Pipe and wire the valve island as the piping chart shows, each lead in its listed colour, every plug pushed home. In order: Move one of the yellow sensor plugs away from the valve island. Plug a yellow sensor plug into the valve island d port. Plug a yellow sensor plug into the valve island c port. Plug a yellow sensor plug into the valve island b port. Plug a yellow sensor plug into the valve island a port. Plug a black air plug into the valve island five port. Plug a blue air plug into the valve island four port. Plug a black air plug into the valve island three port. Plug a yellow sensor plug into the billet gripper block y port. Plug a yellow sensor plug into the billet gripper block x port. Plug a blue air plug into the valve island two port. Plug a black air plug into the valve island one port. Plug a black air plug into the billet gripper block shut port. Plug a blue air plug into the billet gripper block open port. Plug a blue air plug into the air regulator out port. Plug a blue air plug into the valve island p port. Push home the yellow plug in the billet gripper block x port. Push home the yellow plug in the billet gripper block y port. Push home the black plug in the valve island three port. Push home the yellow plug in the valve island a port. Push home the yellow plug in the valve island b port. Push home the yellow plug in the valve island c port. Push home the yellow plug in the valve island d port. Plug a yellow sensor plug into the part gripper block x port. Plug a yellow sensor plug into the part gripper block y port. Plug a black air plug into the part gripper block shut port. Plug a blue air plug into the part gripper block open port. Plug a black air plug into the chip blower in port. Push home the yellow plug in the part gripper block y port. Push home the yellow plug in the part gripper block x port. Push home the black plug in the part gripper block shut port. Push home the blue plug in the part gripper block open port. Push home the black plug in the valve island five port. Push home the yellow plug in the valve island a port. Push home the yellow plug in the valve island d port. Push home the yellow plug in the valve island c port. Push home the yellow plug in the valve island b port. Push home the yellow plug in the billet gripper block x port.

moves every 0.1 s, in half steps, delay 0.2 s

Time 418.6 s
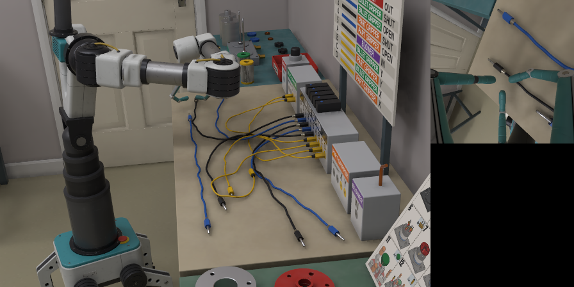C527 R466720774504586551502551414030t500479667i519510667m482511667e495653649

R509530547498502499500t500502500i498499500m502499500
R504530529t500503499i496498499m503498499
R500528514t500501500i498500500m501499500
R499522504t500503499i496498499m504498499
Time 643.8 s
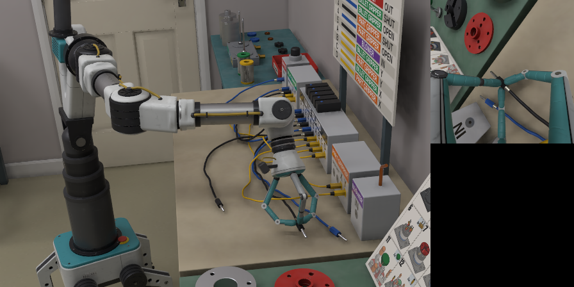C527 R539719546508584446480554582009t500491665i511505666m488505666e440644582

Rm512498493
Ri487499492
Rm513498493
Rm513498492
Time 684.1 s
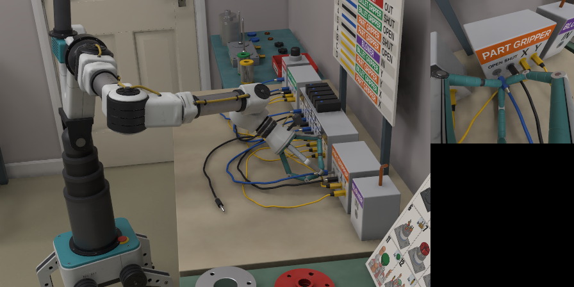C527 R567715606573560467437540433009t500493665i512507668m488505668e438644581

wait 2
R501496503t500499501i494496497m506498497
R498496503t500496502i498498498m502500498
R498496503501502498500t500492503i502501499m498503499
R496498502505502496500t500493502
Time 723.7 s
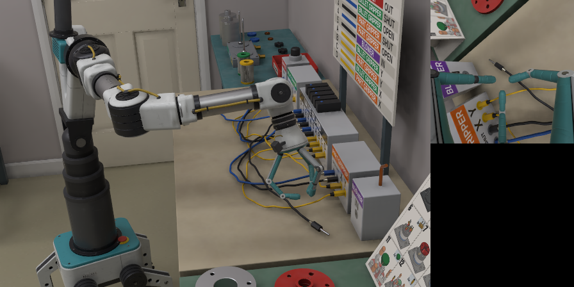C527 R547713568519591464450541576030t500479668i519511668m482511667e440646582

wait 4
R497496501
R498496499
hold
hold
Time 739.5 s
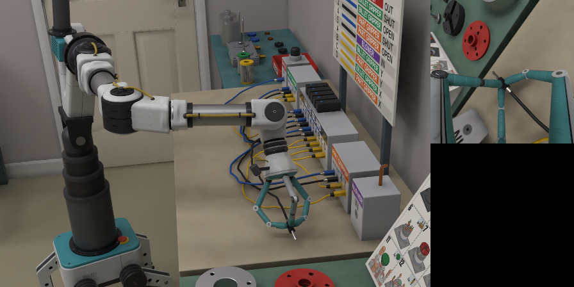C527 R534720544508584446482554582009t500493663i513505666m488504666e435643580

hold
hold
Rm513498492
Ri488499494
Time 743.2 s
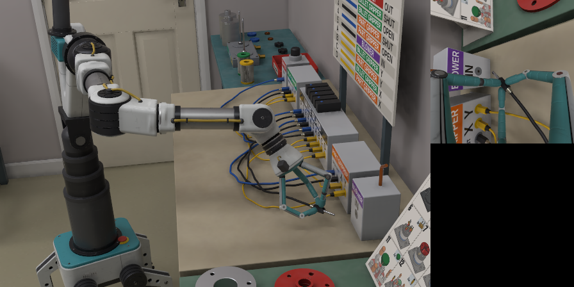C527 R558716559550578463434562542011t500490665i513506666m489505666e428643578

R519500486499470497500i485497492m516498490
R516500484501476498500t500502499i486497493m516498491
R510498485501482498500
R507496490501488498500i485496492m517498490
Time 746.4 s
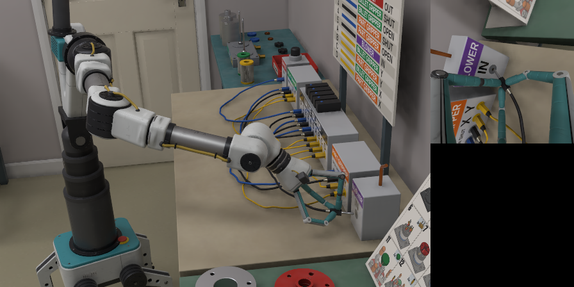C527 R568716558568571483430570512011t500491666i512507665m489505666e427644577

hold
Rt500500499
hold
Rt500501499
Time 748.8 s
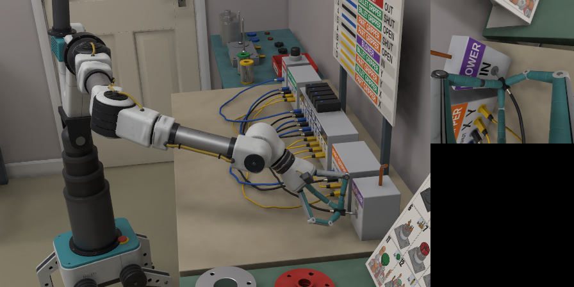C527 R571716558568571483430570512008t500495661i512506665m488504666e429645578

hold
Ri487494493m515496491
R498496503500498500500
R499496502501494498500t500500502i487495493
R498496499499488497500
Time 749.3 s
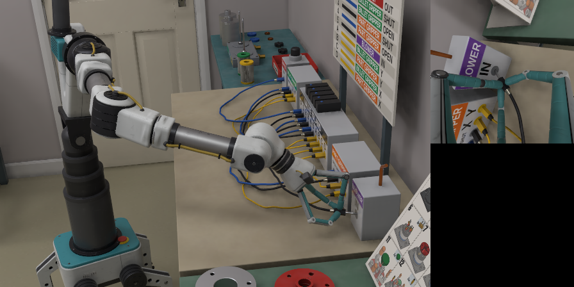C527 R571716558569571483430570512008t500495661i512506665m488504666e429645578

R498496496499484497500
R497496493499480497500m516497490
R498496492501480496500t500500501m515497491
R499496490501480496500i488495494m515498491
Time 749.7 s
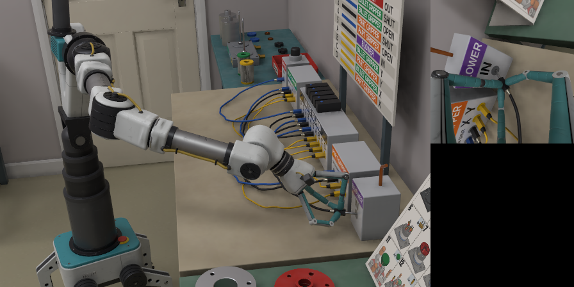C527 R571716558570570488430571507009t500494662i512507665m488504666e429645578

R502496489499480494500t500499502
R504496491501482496500
R506494492501482496500i488496494
R508494496501484496500
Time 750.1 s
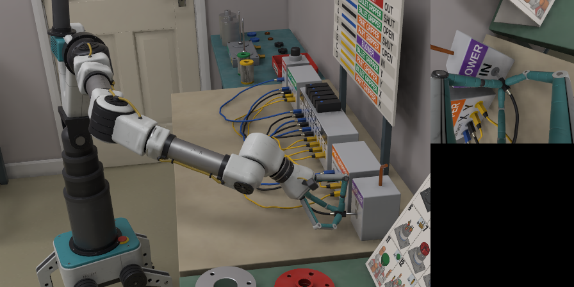C527 R571716557573569496431573498009t500493663i512507665m488505666e428648578

R509494497501486496500
R509494497499490497500
R508494498499492497500t500501500m516496491
R507492500i489494495m517496491
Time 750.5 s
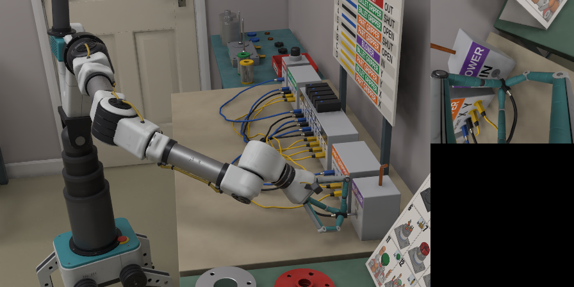C527 R572716556574567504433574493010t500493664i511508664m487506666e430650578

hold
R503494502t500502499m517496491
hold
hold
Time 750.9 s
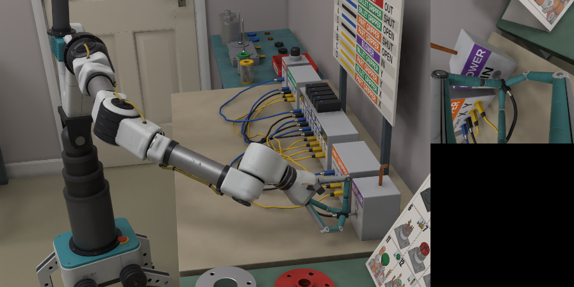C527 R573716556575566505434575490010t500493664i511507665m487506665e431650579

hold
Rt500503499i486494493m519494489
R502496501501500498500t500504498i485493492m521493488
R502494501501500496500
R501494498502500494500m520494488
R501494498500500493500
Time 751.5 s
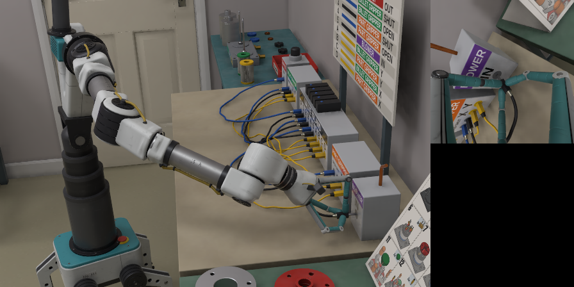C527 R573716556575566505435575491010t500493664i511507665m488506665e431650579

R501494496501500491500
R499494497
R499494497501500496500e508494503
R503494499499500497500t500502499
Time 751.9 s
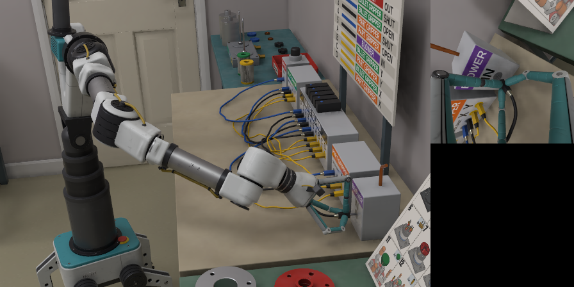C527 R574715556578562506438578491009t500494663i511507665m488506665e431651579

R504496501t500508495i484491492m518490491
R504494501
R503494499t500507496
Rt500506498
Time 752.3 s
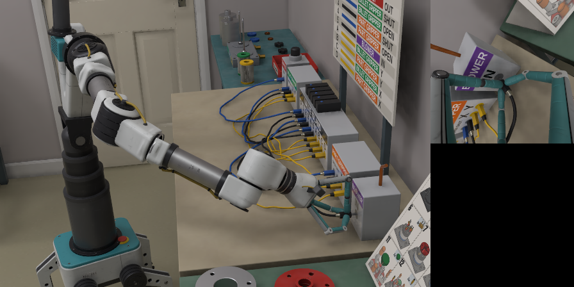C527 R575715556579561506439579491008t500495662i511506665m487505666e431650579

Rt500504499i486493492m518492491
Ri487493492m518493491
Rt500502500i488493493m517493492
Ri489494493m516494492
Rt500501501i490494494m515494493
hold
R500496500t500500501i493496496m511496495
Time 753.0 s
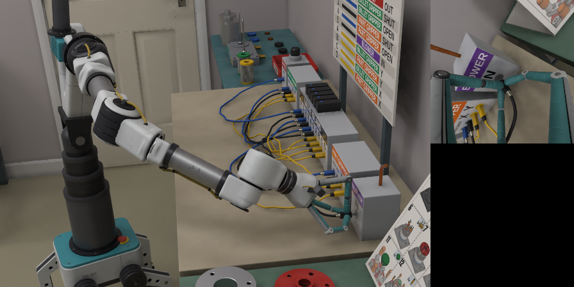C527 R575715556579561506440579491007t500496661i511506666m486505667e431650579

Rt500501500i497499499m504498499
R499496502t500500499i500501500m500500501
R496496502t500499500i501501500m499501500
R491498503t500497500i502501500m499502500
R482498505502504501500t500497500i503501500m498502499
R478498504502506501500i502501500
R475496505503508499500t500499500m499501500
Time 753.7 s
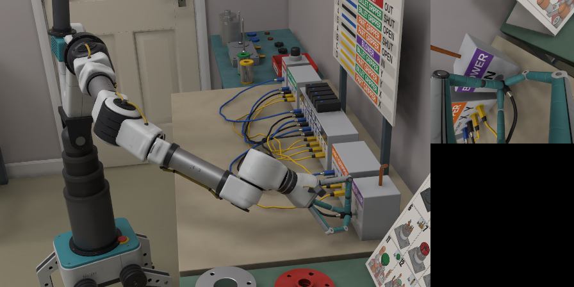C527 R575715556579561506440579491010t500495661i511506666m485505667e431650579

R476494503t500494506i498500501m504501500
R481494504501504498500t500495505i498499500m504501499
R486494503500502500500t500499502i495497498m507499497
Rt500504499i494497497m507497497
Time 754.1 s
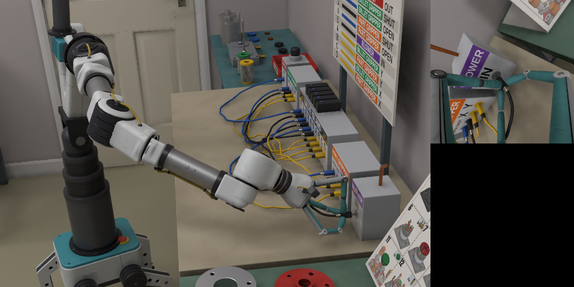C527 R572715555579561503439579494014t500492663i513507666m484506667e427650577

hold
Rt500502500i497498499m503498499
Rt500502499i497498499m504498498
Rt500503499i496497499m505497498
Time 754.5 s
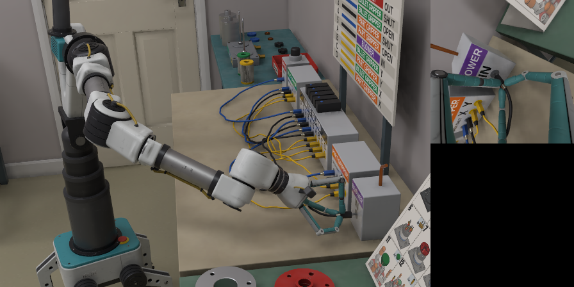C527 R571715555579561502439579495010t500491666i510506666m488507666e425650577

Rm504498498
Rm505497498
Rt500504498i495496497m506496497
Ri494496497m507496497
Rt500505498i493495497m508495496
Rt500506497i492495496
Rm509494495
Rt500507497i491494495m510494495
Rt500507496i490493494m511493494
Rt500508496i489493494m512493493
Rt500508495i488492493
Rt500509495m513492492
R499496502i487492492m514492491
R500494500t500510495i486491491m515491491
R502494501i485491491
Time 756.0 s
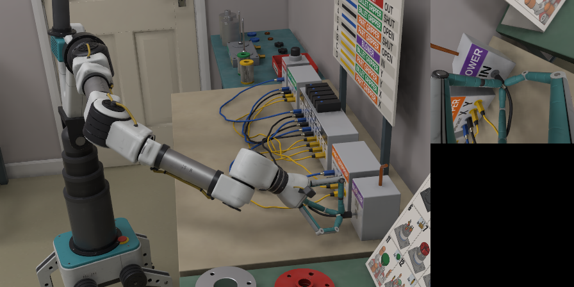C527 R571715555579561502439579495008t500493664i510506666m488507667e425650577

R504494501t500510494i485490490m516490490
R507494500
R511494502
R513494502
R515494503
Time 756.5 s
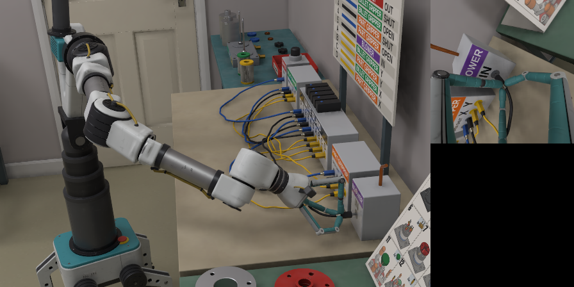C527 R571715555579561503439579495008t500495663i509507667m488508667e426650577

R518494502
R517496504
R515494503
R513494502
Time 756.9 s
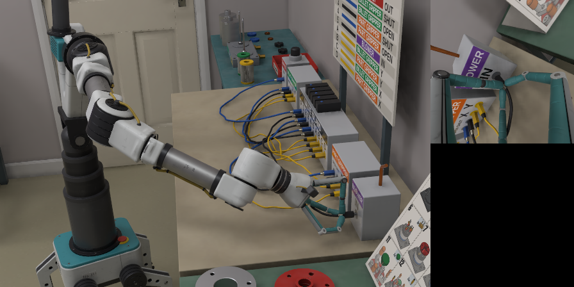C527 R572715555579561503439579495007t500496661i509507667m488508667e428650578

R511494502
hold
hold
hold
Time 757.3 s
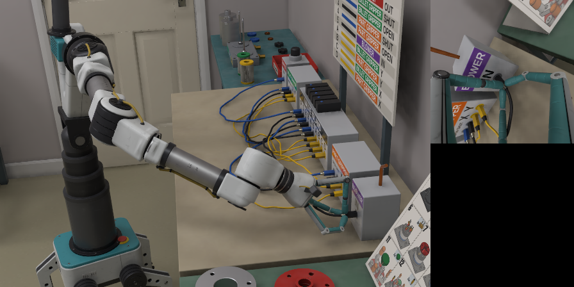C527 R574715555579561503439579495007t500496661i509507667m488508667e429650578

R509496504t500511494i480486485m522486485
Rt500512493i478486484m523485484
R507496504t500513493
R503496502i478485484
R498496503
R493496503
R492496502
R492496502
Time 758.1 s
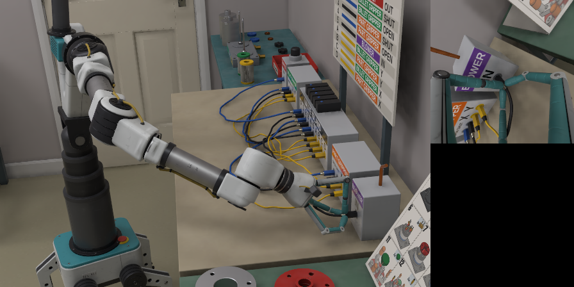C527 R574715555579561503439579495007t500496661i509507667m488508667e429650578

hold
Rm524485483
hold
hold
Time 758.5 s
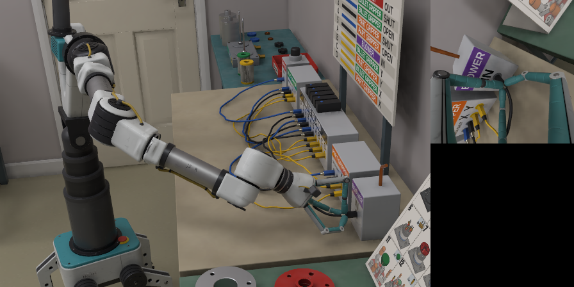C527 R573715555579561503439579495007t500496661i509506668m488507668e429650578

Rt500511495i481488486m520488486
Rt500508497i484490488m517490488
R494494501t500506498i486491490m516491490
R492492502t500499501i494495494m509495494
R483488501t500491504i502501498m500500498
R467478499t500488505i506503499m497502499
R447460496t500489505
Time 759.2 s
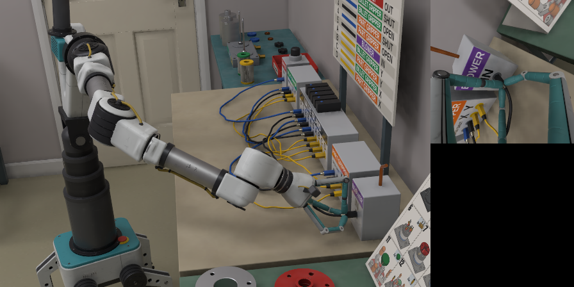C527 R573715555579561503439579495007t500495662i509505668m488506668e428650578

R428442495t500492502i507504501m494504500
R427434497i504502501m495504500
R436438498
R457454500m500501500
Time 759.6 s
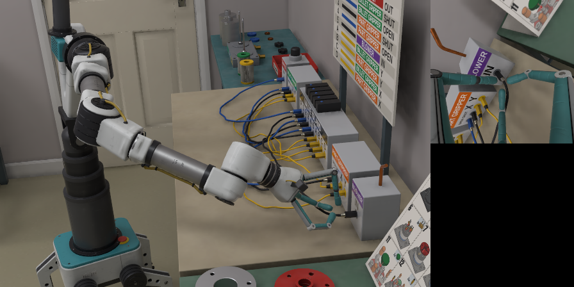C527 R564709554579561502439579495025t500481668i516509667m483509667e420648576

R477474502m501499500
R491488503
hold
hold
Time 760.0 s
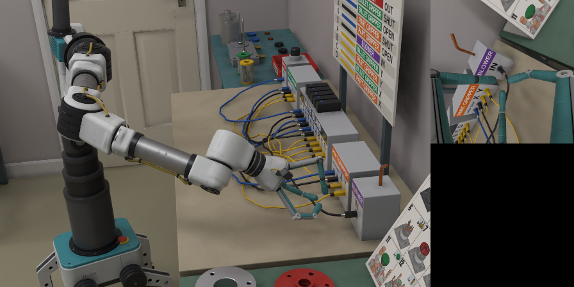C527 R558702553579561502439579495028t500480668i517510668m482511667e411643574

hold
hold
R497496501
hold
R497496501
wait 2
R495496511
R494496523501500498500
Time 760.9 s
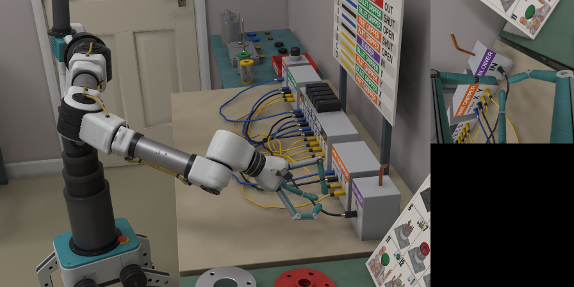C527 R558702553579561503439579495027t500480668i517510668m482510667e411643574

R489494541501500496500
R486494560500500493500
R484494578501500491500
R482494591501500488500
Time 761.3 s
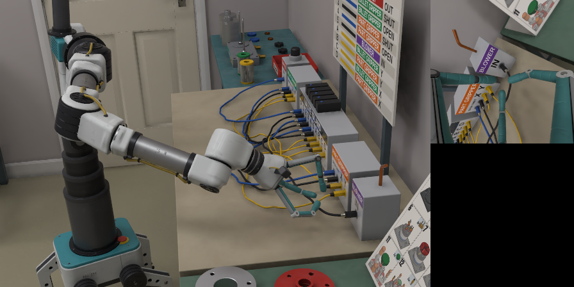C527 R557702557580560503440580495027t500480668i517510668m482510667e409643574

R482494589502500489500
R482494582501500491500
R485494562502500494500
R490496544501500496500
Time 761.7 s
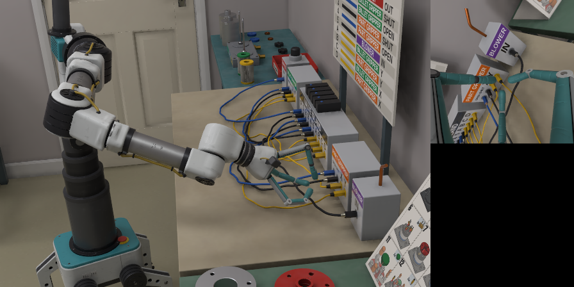C527 R555701572584555503445584495027t500480668i517510668m482510667e404640574

R494494523
hold
hold
R496496502
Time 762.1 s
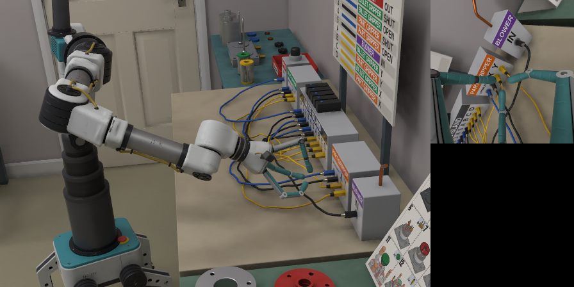C527 R553701579585553503447585496027t500480668i517510668m482510667e402637574

R496496502
Rt500501500m501500501
Rt500512509i497499509m503498509
Rt500536520i490498529m507495528
Rt500559519i488499540m508494540
Rt500573503i481496531m516490532
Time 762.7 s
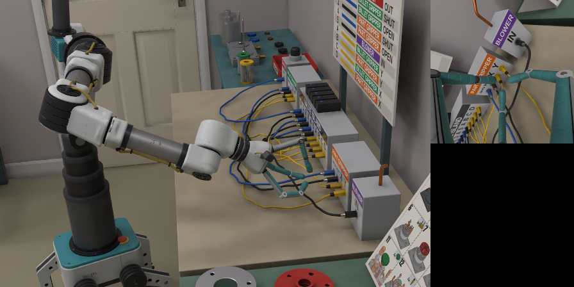C527 R553701579585553503447585496025t500482670i517510670m483510670e402638574

Rt500565484i484495514m515491515
Ri488495503m512493503
Rt500511493i497499500m503498500
Rt500494504i494495494m507498494
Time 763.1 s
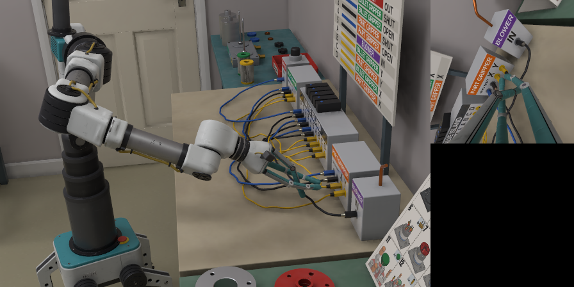C527 R553701579585553503447585496039t500562684i502509712m494502712e402638574

Rt500467519i502496478m499504479
Rt500442523i506497455m492508453
Rt500438517i514501443m483514449
Rt500457507i514502460m485512464
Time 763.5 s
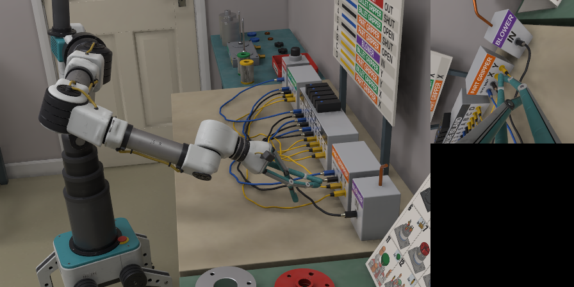C527 R553701579585553503447585496040t500566682i497506706m503494704e402638574

Rt500466509i506504479m494509483
Rt500489502i505503495m496504495
Ri502500494m498502494
R499496502
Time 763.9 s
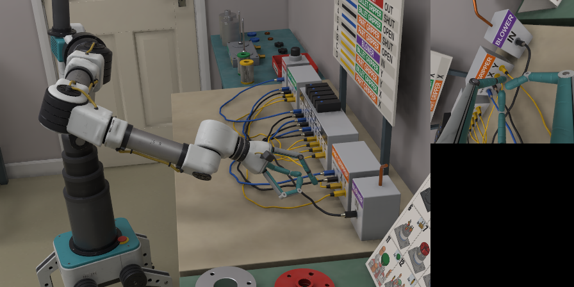C527 R553701579585553503447585496007t500503700i511507651m488506652e402638574

R505498503
R512502503
R518506505
R521508504
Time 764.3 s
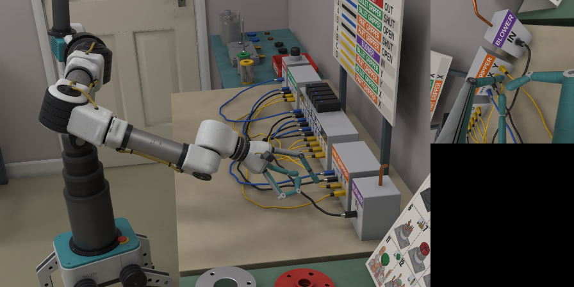C527 R553701579585553503447585496008t500500700i513507646m486508646e402638574

R517506504
R512504503
hold
hold
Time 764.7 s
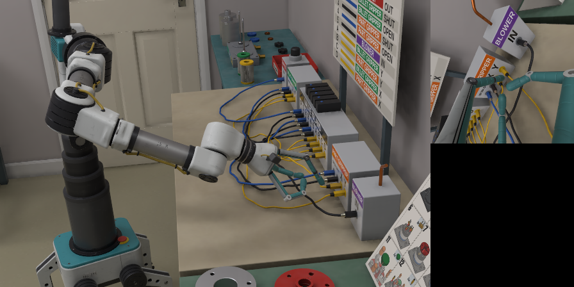C527 R557703579585553503447585496008t500500700i513507646m486508646e406639574

hold
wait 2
R506502502
R513510502
R519520503
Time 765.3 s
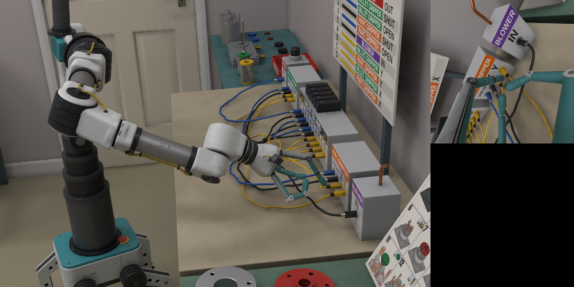C527 R558703579585553503447585496008t500500700i513507646m486508646e407640574

R519524503
R515522503
R509516504
R508508503
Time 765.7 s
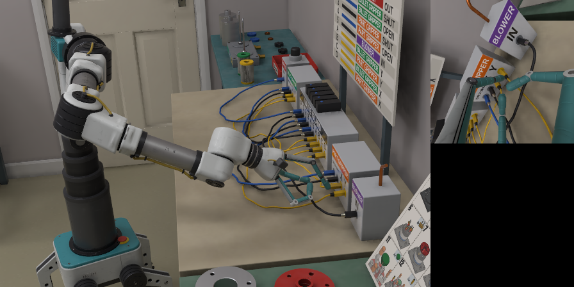C527 R561707580585553503447585496008t500500700i513507646m486508646e410643574

R509500504
R512494503
R511492505
R514492504t500497501
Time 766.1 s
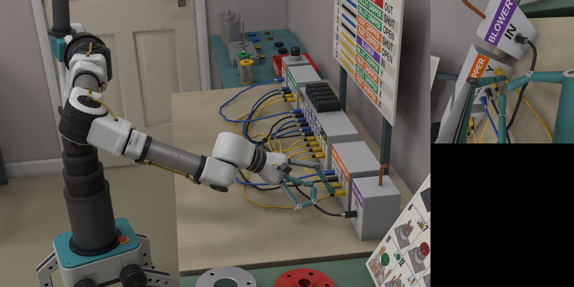C527 R563709580585553503447585496009t500501699i513507646m486508646e412645574

R516492506t500495502
R518490505t500492503
R518490505
R518492505t500488505
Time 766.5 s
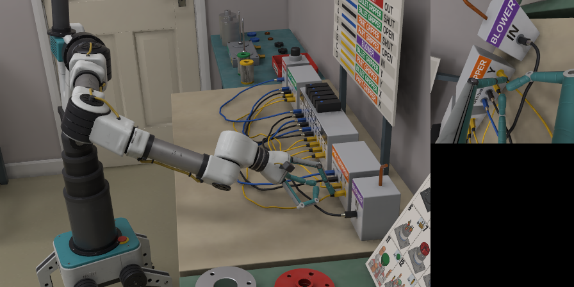C527 R565709580585553503447585496013t500507696i513507646m486508646e414645575

R517492507t500484507
Rt500481508
Rt500479509
R513498506499500497500t500478509
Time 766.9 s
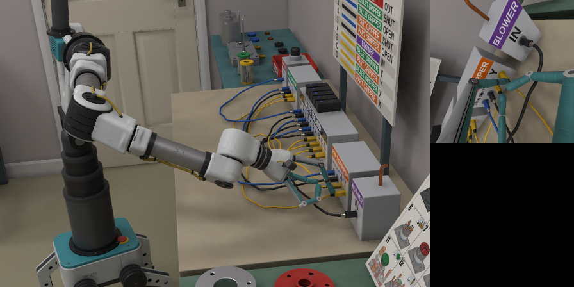C527 R566708580585553503447585496015t500511694i513507646m486508646e416644575

Rt500476510
Rt500474510
Rt500472511
Rt500474509
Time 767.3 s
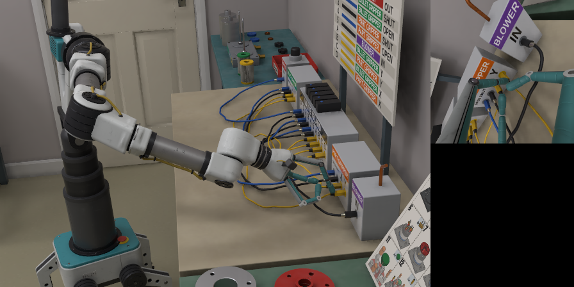C527 R566707580585553503447585495015t500510695i513507646m486508646e416644575

Rt500473509
R520496506t500472509
Rt500473509
Rt500471510
R522494507
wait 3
R517494511
